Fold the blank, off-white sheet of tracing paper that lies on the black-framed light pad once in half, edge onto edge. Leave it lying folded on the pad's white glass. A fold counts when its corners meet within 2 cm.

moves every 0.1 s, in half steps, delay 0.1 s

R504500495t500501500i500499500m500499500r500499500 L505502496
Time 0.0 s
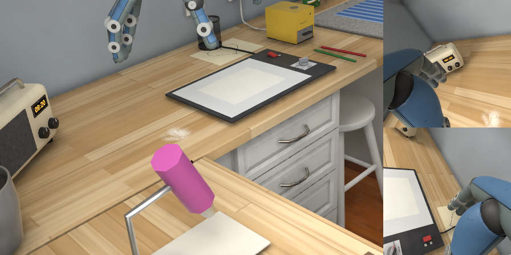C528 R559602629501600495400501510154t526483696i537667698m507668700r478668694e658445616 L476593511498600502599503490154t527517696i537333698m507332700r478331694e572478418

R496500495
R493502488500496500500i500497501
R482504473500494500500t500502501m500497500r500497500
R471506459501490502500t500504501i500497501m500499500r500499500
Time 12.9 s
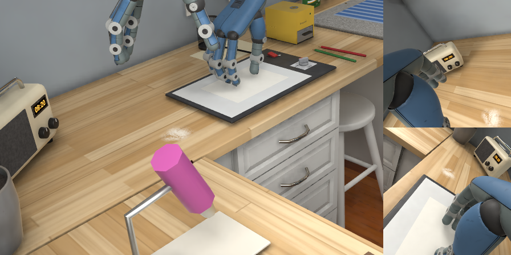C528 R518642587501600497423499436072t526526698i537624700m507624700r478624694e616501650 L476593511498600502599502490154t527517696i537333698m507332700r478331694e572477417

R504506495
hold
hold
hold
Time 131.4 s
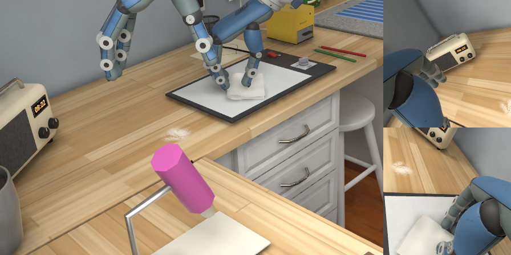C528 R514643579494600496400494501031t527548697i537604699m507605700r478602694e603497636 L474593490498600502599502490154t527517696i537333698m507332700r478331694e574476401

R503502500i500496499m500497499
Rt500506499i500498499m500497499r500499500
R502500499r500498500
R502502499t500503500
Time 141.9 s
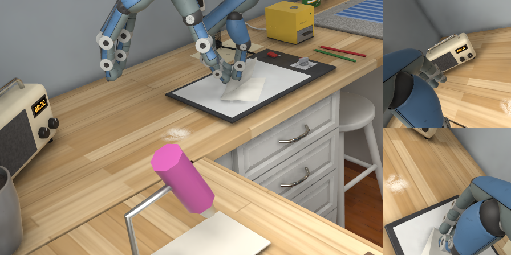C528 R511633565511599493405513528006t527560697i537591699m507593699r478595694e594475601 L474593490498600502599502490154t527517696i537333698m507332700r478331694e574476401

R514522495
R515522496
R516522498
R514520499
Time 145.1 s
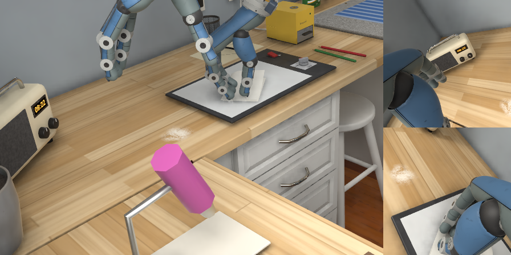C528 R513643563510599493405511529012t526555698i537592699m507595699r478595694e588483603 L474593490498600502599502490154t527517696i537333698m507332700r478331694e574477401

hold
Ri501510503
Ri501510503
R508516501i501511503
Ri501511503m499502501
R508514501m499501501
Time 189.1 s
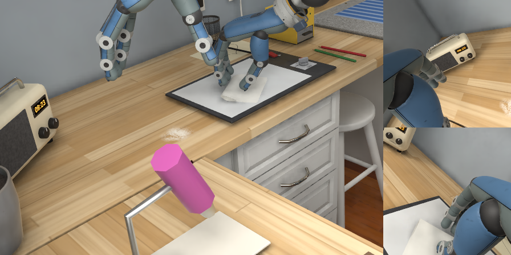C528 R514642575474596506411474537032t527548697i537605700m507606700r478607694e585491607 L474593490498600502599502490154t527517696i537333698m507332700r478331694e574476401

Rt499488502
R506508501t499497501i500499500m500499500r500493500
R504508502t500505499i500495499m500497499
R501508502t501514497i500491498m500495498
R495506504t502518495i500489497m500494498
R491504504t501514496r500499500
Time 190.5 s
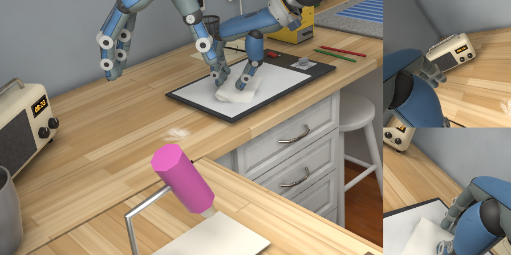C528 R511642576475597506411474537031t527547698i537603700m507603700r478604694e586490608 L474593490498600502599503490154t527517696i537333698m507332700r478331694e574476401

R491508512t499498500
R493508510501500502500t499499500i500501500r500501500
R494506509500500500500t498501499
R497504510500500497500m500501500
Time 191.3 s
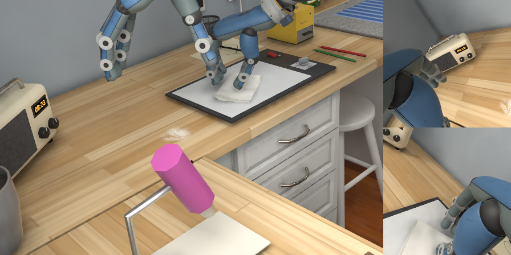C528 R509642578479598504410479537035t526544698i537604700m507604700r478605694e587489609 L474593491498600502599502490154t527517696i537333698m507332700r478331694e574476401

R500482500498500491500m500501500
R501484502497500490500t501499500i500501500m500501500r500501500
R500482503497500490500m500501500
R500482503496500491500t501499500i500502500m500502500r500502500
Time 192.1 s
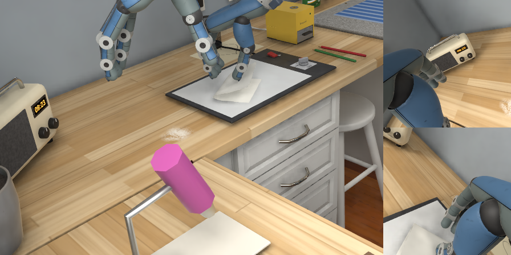C528 R508636579488599500408489537037t526543698i537606700m507607700r478608694e593481609 L474593491498600502599502490154t527517696i537333698m507332700r478331694e574476401

hold
hold
hold
R504502502500502500500
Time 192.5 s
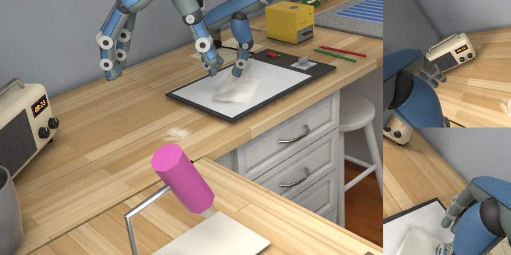C528 R508634579491600499407492537038t526543698i537607700m507607700r478608694e594478607 L474593490498600502599502490154t527517696i537333698m507332700r478331694e574476401

hold
R504502499
hold
R504504499t500499500i500502500m500501500r500501500
R506508501500500497500
R506512498t500498500i500502500m500502500r500502500
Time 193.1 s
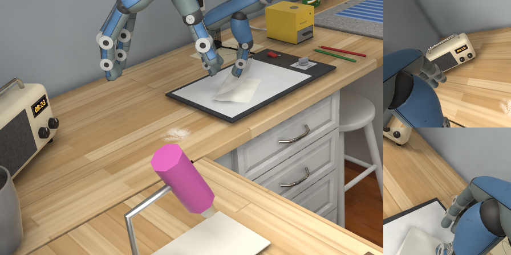C528 R508634579491600499408492538038t526543698i537607700m507607700r478608694e594478607 L474593490498600502599502490154t527517696i537333698m507332700r478331694e574476401

R508514497499498496500t500498500m500502500
R509514496t500497500i500502500m500503500r500503500
R509516496500498497500
R509516496500498497500t500497500i500503500m500502500r500503500
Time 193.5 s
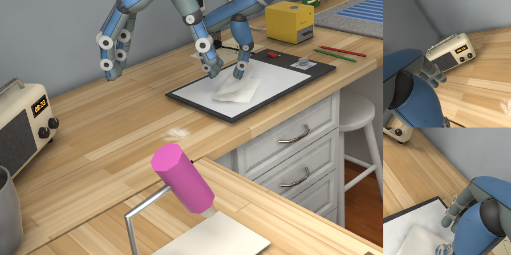C528 R508636579493600498407494537043t526541698i537609700m507609700r478610694e593478607 L474593490498600502599502490154t527517696i537333698m507332700r478331694e574476401

R510518497
R509518498t500498500i500502500m500502500r500502500
R510518500
R510518500t500498500i500502500m500502500r500502500
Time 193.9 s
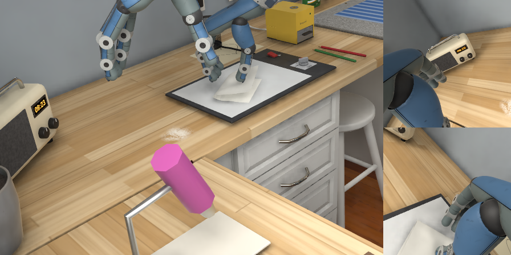C528 R509638578494600498407495536048t526538698i537612700m507611700r478613694e592480607 L474593490498600502599503490154t527517696i537333698m507332700r478331694e574476401

R509516498
R507516500t501498500i500502500m500502500
R507514500
R507514500t500498500r500501500
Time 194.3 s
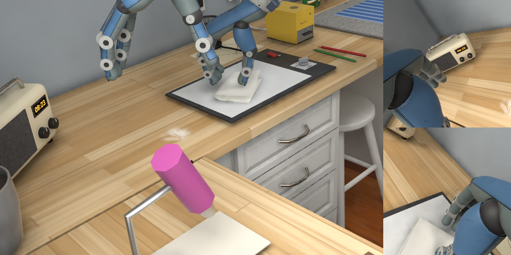C528 R510640578494600498407495536052t526536698i537614700m507614700r478615694e591482608 L474593491498600502599503490154t527517696i537333698m507332700r478331694e574476401

R507512500t500499500
R507510500
R506508501501500502500
R506506501
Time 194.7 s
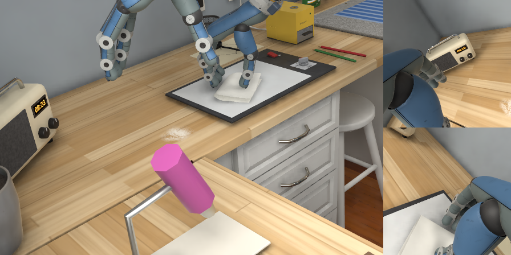C528 R510642578494600498407495536054t526535698i537615700m507615700r478616694e590483608 L474593491498600502599502490154t527517696i537333698m507332700r478331694e574476401

hold
hold
hold
R504504499
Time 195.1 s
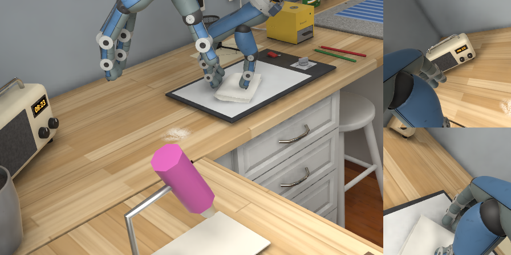C528 R510642578493600498407494536054t526535698i537615700m507615700r478616694e590484608 L474593491498600502599502490154t527517696i537333698m507332700r478331694e574476401

R504510499
R503516500
R504520502
R504522502
hold
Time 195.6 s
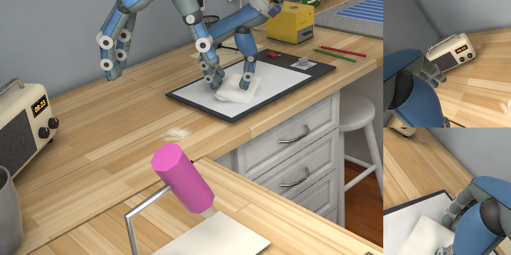C528 R510643577494600498407495536054t526535698i537615700m507615700r478616694e590485608 L474593490498600502599503490154t527517696i537333698m507332700r478331694e574476401

R504516502
R504512502
R504510502t501498501
hold
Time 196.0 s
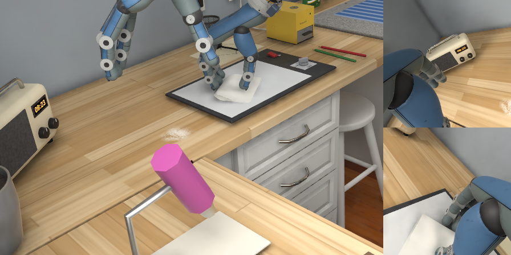C528 R510643577495600497407497536053t526536697i537615700m507615700r478616694e590484608 L474593490498600502599502490154t527517696i537333698m507332700r478331694e574476401

R506508501
hold
R506510501t501498501
hold
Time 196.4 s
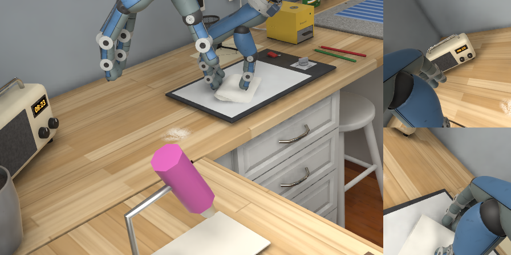C528 R510643578495600497407496536054t526535698i537615700m507615700r478616694e590484608 L474593490498600502599502490154t527517696i537333698m507332700r478331694e574476401

hold
Rt500500501i500499500m500499500r500499500
R506510501501500502500
Rt500501500r500498500
R506512501500500500500
R506510501502502499500t500501500i500499500m500499500
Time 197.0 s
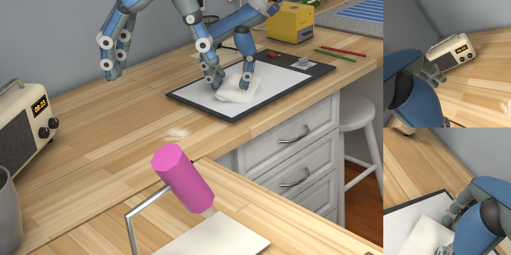C528 R510643577495600497407497536051t526536698i537614700m507614700r478614694e590484608 L474593490498600502599502490154t526517696i537333698m507332700r478331694e574476401

R504510499500502497500t500501500
hold
hold
R504508499500500500500m500499499
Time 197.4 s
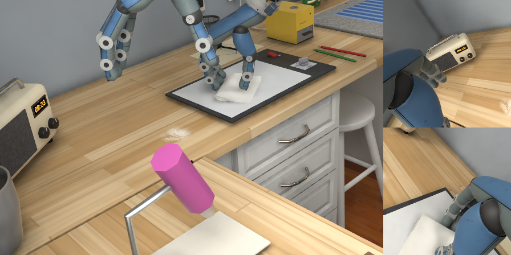C528 R510643577498600497407499536050t526537698i537613700m507613700r478614694e590484607 L474593490498600502599502490154t527517696i537333698m507332700r478331694e574476401

R506510498i500499500
Rt501501500m500498500r500499500
Rm500499500
Ri500498500
R507512500501500502500
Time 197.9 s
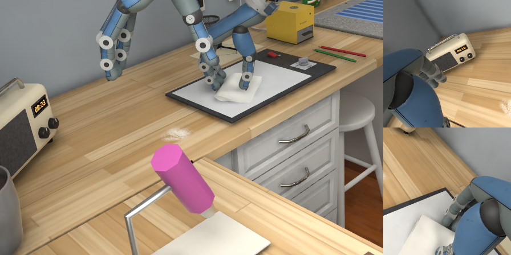C528 R510643577498600496407499536049t526537698i537613700m507612699r478613694e590484608 L474593491498600502599503490154t527517696i537333698m507332700r478331694e574476401

R509512498502500503500
Rt502502500
Rt501502500m500499500r500499500
R507510500502500503500
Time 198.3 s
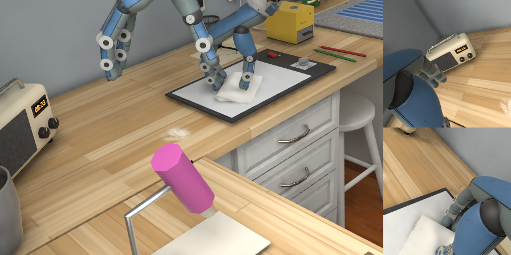C528 R511643577497600496407498536048t526538698i537611700m507612699r478613694e590484608 L474593490498600502599502490154t527517696i537333698m507332700r478331694e574476401

R507510500504500505500t502501500
Rm500498500
R507510500502502506500
R507510500502502506500
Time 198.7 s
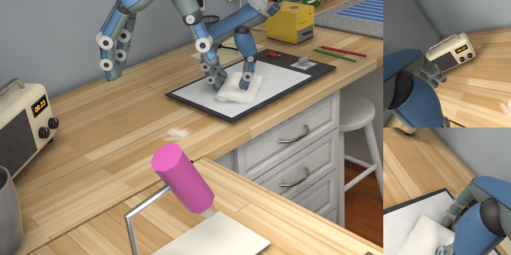C528 R511643577496600497407497536047t526539698i537611700m507612700r478612694e590484608 L474593490498600502599502490154t527517696i537333698m507332700r478331694e574476401

R507510500503502508500
R509510498
R509510498503500508500
R509512498503500508500
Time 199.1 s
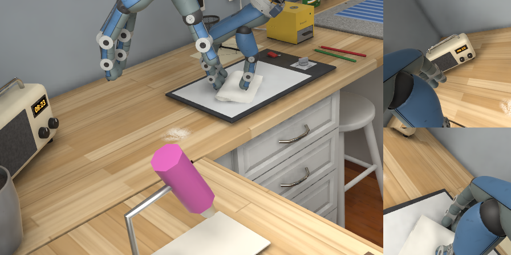C528 R511643577494600498407495536046t526539697i537611700m507611700r478612694e590485609 L474593490498600502599502490154t527517696i537333698m507332700r478331694e574476401

R507512500503500508500t502500501
R507510500503500508500
R507510500503502508500t501501500i500498499r500494500
R507510500504502509500t501505499i500495499m500497499r500493500
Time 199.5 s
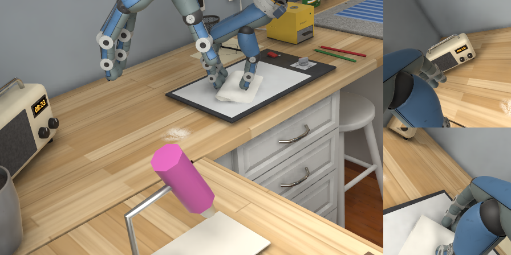C528 R512643577490600499407492536045t526540698i537610700m507611700r478611694e590486610 L474593490498600502599503490154t527517696i537333698m507332700r478331694e574476401

R508512497t501508498i500494499m500496499
R509510498504500509500
Rt502511498i500493499m500497499
R507510500504500509500i500494499
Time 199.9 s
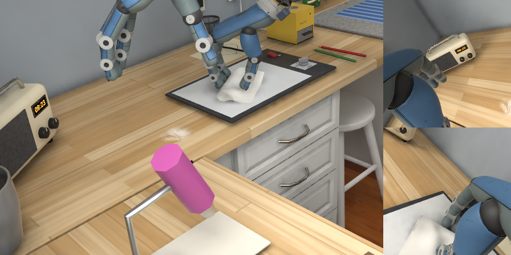C528 R512643577487599500407488536040t526542697i537608699m507608699r478605694e589487611 L474593490498600502599502490154t526517696i537333698m507332700r478331694e574476401

Rm500498500r500499500
R507510500503502508500
R504510499503500508500t501505499r500498500
R504510499504500505500t501503500i500497499
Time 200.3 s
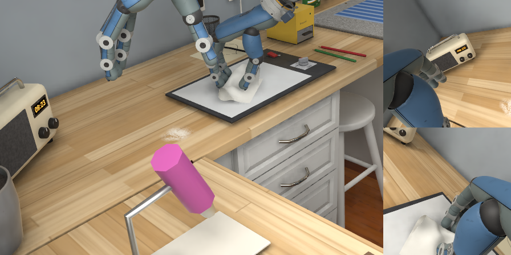C528 R513643576484599501408485536036t526545696i537607699m507606699r478604694e588488611 L474593490498600502599502490154t527517696i537333698m507332700r478331694e574476401

Rt501501501i500498500
Rt501499501i500499500m500501500
Rr500499500
Rm500500501
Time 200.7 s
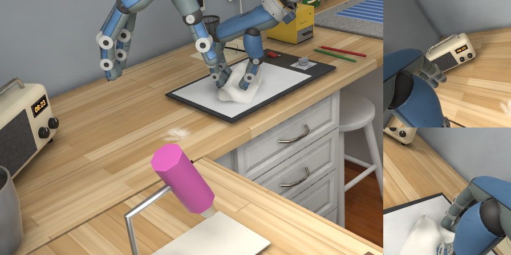C528 R513642576484599502408484536036t526545697i537607699m507607699r478603694e588488611 L474593490498600502599502490154t527517696i537333698m507332700r478331694e574476401

Rt501498501
hold
Rt501500501i500498500r500499500
R501512502
hold
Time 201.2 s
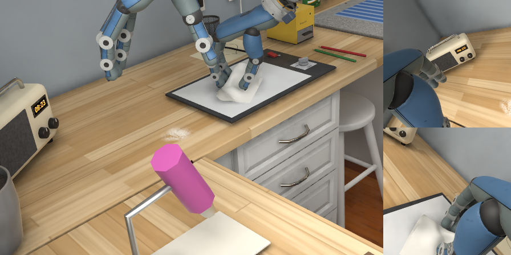C528 R512642576484599502408484536036t526545697i537606700m507607700r478602694e588488611 L474593490498600502599502490154t527517696i537333698m507332700r478331694e574476401

R500512503t501498500i499500500r500502500
R498510501t501496500i500503500m500503500r500507500
R497510502501502504500t501495501i500504500m500504500r500509500
R498508501t501494501i500505500m500505500r500509500
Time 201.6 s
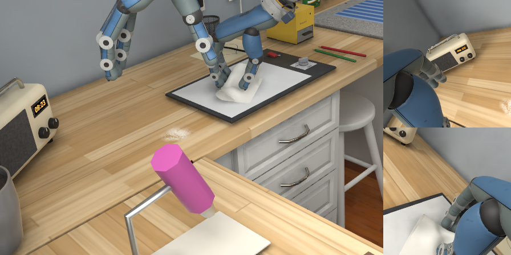C528 R512642576484599502408484536041t525542697i537608700m507609700r478608694e588488611 L474593490498600502599503490154t527517696i537333698m507332700r478331694e574476401

R498506501t501494501m500504500
R498506501t502492501i500503500m500503500r500504500
R498502501t502492501
R498500501t503492501i500502500m500501500
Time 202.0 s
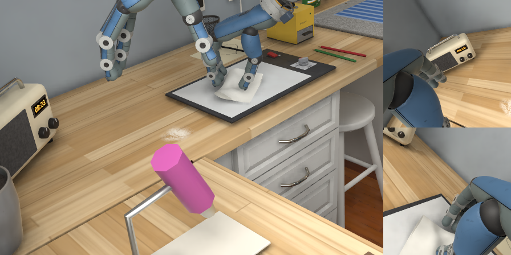C528 R511642577483599502408484536048t525539698i537612700m507613700r478614694e588488611 L474593490498600502599502490154t527517696i537333698m507332700r478331694e574476401

R500496500500500500500t503492501
R500490500
R500484500500500497500
R500478503500500497500t500503500i500499500m500499500r500495500
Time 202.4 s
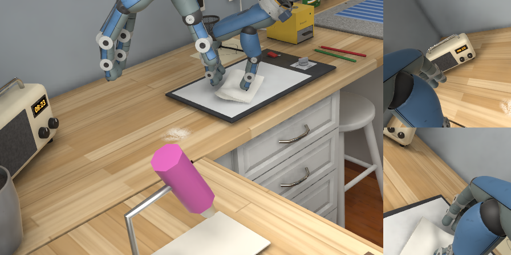C528 R510641577483599502408484536056t528531699i537614700m507614700r478614694e589488611 L474593491498600502599502490154t527517696i537333698m507332700r478331694e574476401

R497474502499500496500t499510498i500497499m500498499r500494500
R497470502499500496500t499508500i500497500m500497500r500498500
R495466504499500496500t499508498i500496499m500497499r500497500
R495464504498500494500t499499500i500500501m500499500r500501500
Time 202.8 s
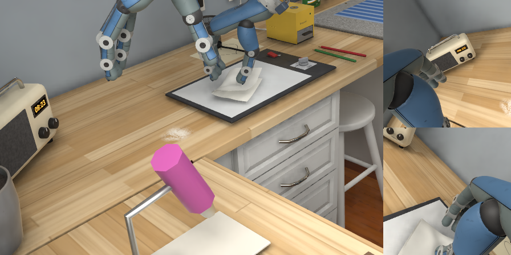C528 R510636577486599501408487536045t527540698i537610699m507611700r478610694e592483611 L474593490498600502599502490154t527517696i537333698m507332700r478331694e574476401

R494462505t500502500i500499500m500499500r500496500e495486466
R494464502499500496500t500508499i500496500m500497500e492486463
R492464503499500496500t500502500i500497500m500498500r500500499
R494466502t500504499i500496499m500498499r500501500
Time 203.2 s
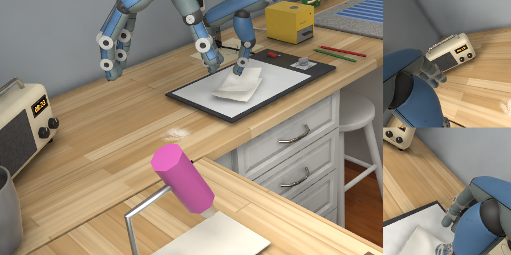C528 R508631578488599500407489536039t527544697i537608699m507609699r478607694e595478610 L474593491498600502599502490154t527517696i537333698m507332700r478331694e574476401

R492468503t500497501i500500501m500499500r500501500
R494472502500502497500t500502500i500498500r500499500
R495474504500500497500t500498501i500501501m500500501
R497478502t500505499i500496499m500499500
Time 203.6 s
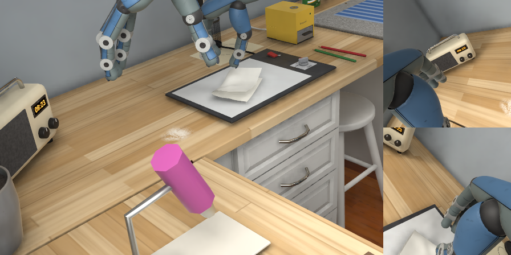C528 R507626578490599499407491536037t527544697i537606700m507608699r478608694e598474608 L474593491498600502599502490154t527517696i537333698m507332700r478331694e574476401

Rt500499501i501500500m500499500
R501492502t500504499i500497499
Rt500498501i500501500m500499500
hold
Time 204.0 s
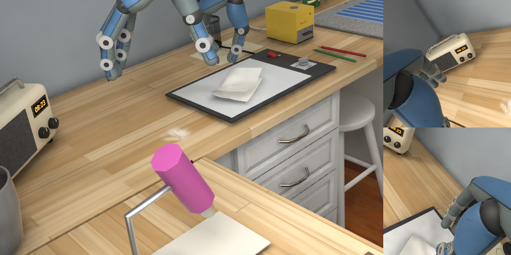C528 R506623578491600499407492536034t527546697i537604699m507607699r478607694e600471607 L474593490498600502599502490154t527517696i537333698m507332700r478331694e574476401

hold
R507504492499502498500t499500500i500501500r500497500
R509506486t500506499i500498500m500499500r500494500
R510510477496504498500t500504500m500497500r500497500
R512512473496506498500t500505500i500497500m500495500r500495500
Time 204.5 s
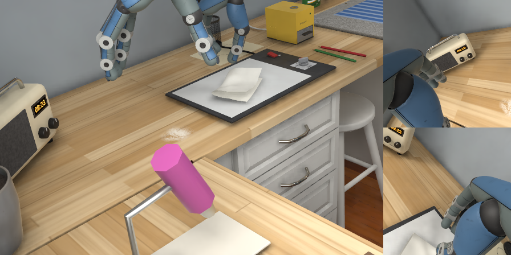C528 R507624577491600498407493537031t526548698i537604699m507605699r478603694e599471606 L474593491498600502599502490154t527517696i537333698m507332700r478331694e574476401

R513512470493508498500t500503500i500497500
R513514470493508498500t500504500i500497500m500495500r500495500
R511514472490508497500i500497500m500495500
R509516473490506497500t500503500i500496500r500497500
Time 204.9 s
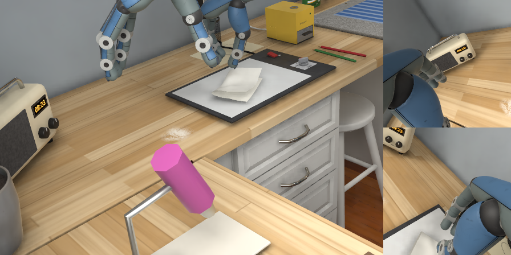C528 R508626572492600495409495540024t527551698i537601699m507600699r478599694e598472605 L474593490498600502599502490154t527517696i537333698m507332700r478331694e574476401

R508518474492504496500t500502500m500497500
R507522477495502494500t500503500i500496500m500497500r500498500
R507524477497500492500t500501500i500501500m500499500
R505524476497500492500t500508498i500497499m500498499
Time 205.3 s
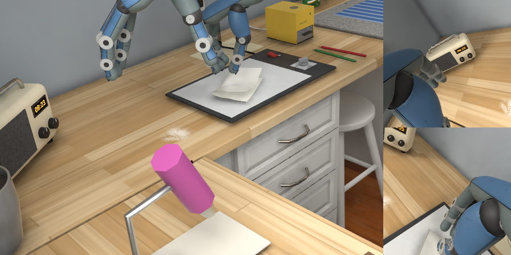C528 R508628568494599491410499543017t527554698i537597699m507596699r478596694e596474604 L474593491498600502599503490154t527517696i537333698m507332700r478331694e574476401

R506526478t500501500i500499500m500499500r500499500e451536459
R505526481498500497500t500508498i500495499m500498499e451540462
R505526486499500496500t501514496i500492498m500496499e452542466
R506526491t500499500i500501500m500501500e455544474
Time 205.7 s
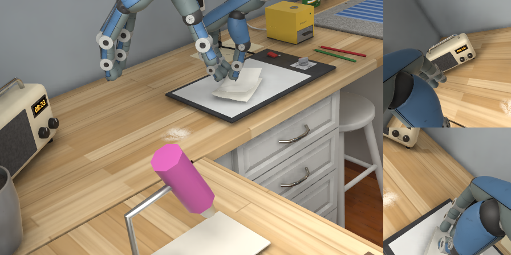C528 R509632564497599489409502542009t527559697i537594699m507594699r478595694e593475601 L474593490498600502599503490154t527517696i537333698m507332700r478331694e574476401

R505526496t500502499i500499500m500499500e457546477
R506526498t499489503i500504502m500502501e457546480
R506524498m500501501e459546483
R506522498e459544483
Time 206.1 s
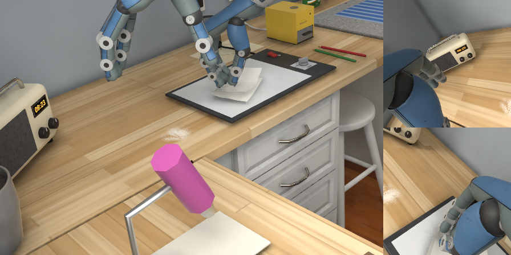C528 R509635564499599489409503542008t527560696i537594699m507594699r478595694e591477600 L474593490498600502599503490154t527517696i537333698m507332700r478331694e574476401

R506520501e462544483
R506520501e464542482
R504520502e464542482
R506520501e464542482
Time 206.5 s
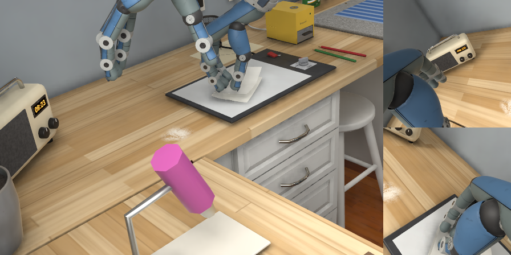C528 R509639563499599489409503542013t526556698i537595700m507594699r478595694e589481601 L474593490498600502599502490154t527517696i537333698m507332700r478331694e574476401

R504518502e465540481
R506516501e465538481
R506514501e467538480
R506514501e468536481
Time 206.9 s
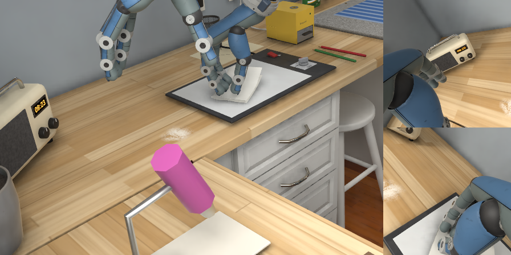C528 R509641563499599489409503542013t526556698i537595700m507594699r478595694e588482601 L474593490498600502599503490154t527517696i537333698m507332700r478331694e574476401

R506514501e469534479
R507512502
hold
R506506501
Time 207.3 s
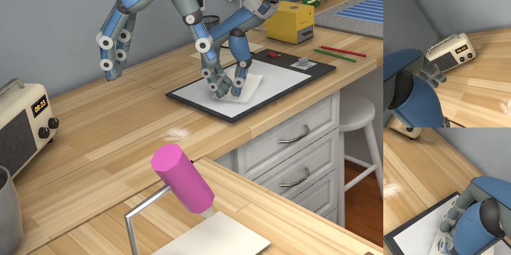C528 R509642563499599489409503542013t526556698i537595700m507594699r478595694e587483601 L474593490498600502599503490154t527517696i537333698m507332700r478331694e574476401

hold
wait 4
R506506501
R506508501
R506510501
